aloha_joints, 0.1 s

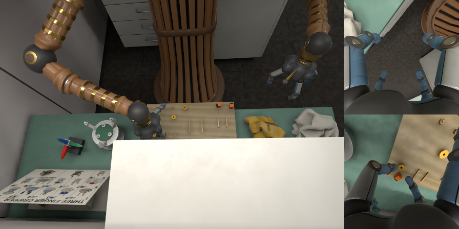R joints 47 70 -112 108 63 -77 0, 578 -160 73, 1 1 -100, 38 93 1, 38, tips 0 -28 179, 146 0 157, 0 29 179, -146 0 158. L joints -59 -55 67 130 50 -97 104, 340 500 109, 0 0 -100, -1 -100 0, 150, tips 0 85 179, 85 0 179, 0 -84 179, -84 0 179. Torso joints 498. Base. Camera 861 50 1125, -33 -10 -94, -1 99 -10
[-1.031, -0.964, 1.173, 2.274, 0.869, -1.694, 1.807, 0.77, 0.000, 0.085, 0.179, 0.085, 0.000, 0.179, 0.000, -0.084, 0.179, -0.084, 0.000, 0.179, 0.824, 1.217, -1.948, 1.889, 1.102, -1.339, 0.002, 0.19, 0.000, -0.028, 0.179, 0.146, 0.000, 0.157, 0.000, 0.029, 0.179, -0.146, 0.000, 0.158, 0.498, 0.000, 0.000, 0.000]

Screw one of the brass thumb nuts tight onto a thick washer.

[-1.031, -0.964, 1.174, 2.274, 0.869, -1.694, 1.807, 0.77, 0.000, 0.085, 0.179, 0.084, 0.000, 0.179, 0.000, -0.085, 0.179, -0.085, 0.000, 0.179, 0.819, 1.213, -1.953, 1.884, 1.095, -1.339, 0.005, 0.19, 0.000, -0.028, 0.179, 0.146, 0.000, 0.157, 0.000, 0.029, 0.179, -0.145, 0.000, 0.158, 0.497, 0.000, 0.000, 0.000]
